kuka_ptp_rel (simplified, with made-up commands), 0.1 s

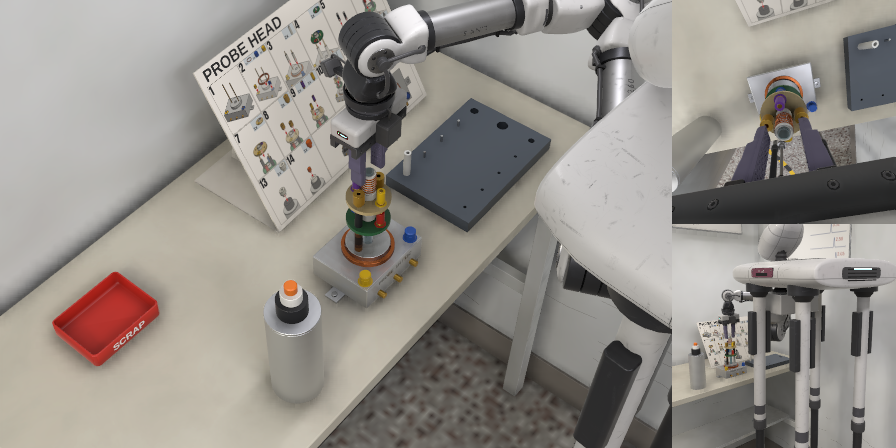R joints 60 107 -75 126 -68 92 62, 602 42 220, 0 0 -100, 11 -99 0, 34. Torso joints 686. Base. Camera -97 766 1258, 48 -45 -76, -70 -72 -1

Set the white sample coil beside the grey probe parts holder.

PTP_REL {A1 -0.03, A2 -0.29, A3 -0.67, A4 0.30, A5 -0.62, A6 -0.42, A7 0.11}
